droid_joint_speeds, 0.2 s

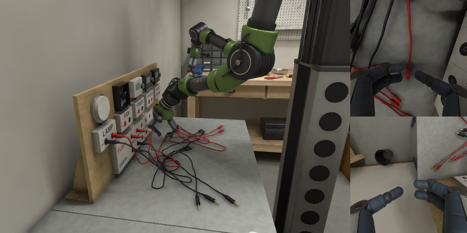R joints 33 -9 122 -27 -81 -122, 383 -460 1054, 20 0 -98, 0 100 0, 19, tips 0 -19 129, 12 18 131, -12 18 131. L joints -41 6 68 -34 -43 -122, 456 -53 830, 2 -5 -100, 100 -5 3, 20, tips 0 19 129, 12 -18 130, -12 -18 131. Torso joints 809. Base. Camera 225 874 1252, 18 -93 -33, -98 -18 -2

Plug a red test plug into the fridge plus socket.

[0.00, 0.00, 0.00, 0.00, 0.00, 0.00, 0.84, 0.000, 0.000, 0.000, 0.000, 0.000, 0.000, 0.000, 0.000, 0.000, 0.02, 0.08, -0.34, -0.17, 0.21, 0.21, 0.84, 0.000, 0.000, 0.000, 0.000, 0.000, 0.000, 0.000, 0.000, 0.000, 0.000, 0.000, 0.000, 0.00]
